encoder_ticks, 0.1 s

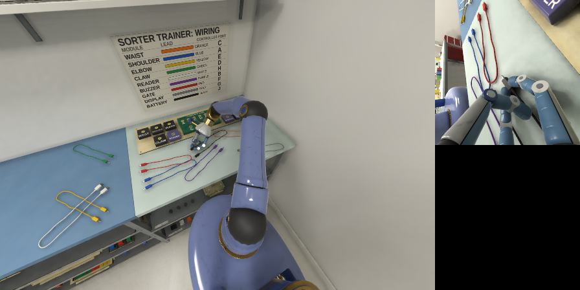R joints 38 61 35 75 12 80 54, 531 14 17, -28 73 -62, 22 -58 -78, 19, tips 0 28 102, 11 3 144, -12 3 144. Torso joints 454. Base. Camera 9 117 653, 57 -28 -77, -44 -90 0
2476,2739,2450,2903,2185,2959,2663,19,0,28,102,11,3,144,-12,3,144,454,0,0,2048

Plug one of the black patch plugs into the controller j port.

2476,2738,2450,2904,2185,2959,2663,4,0,28,101,3,4,141,-3,4,141,454,0,0,2048
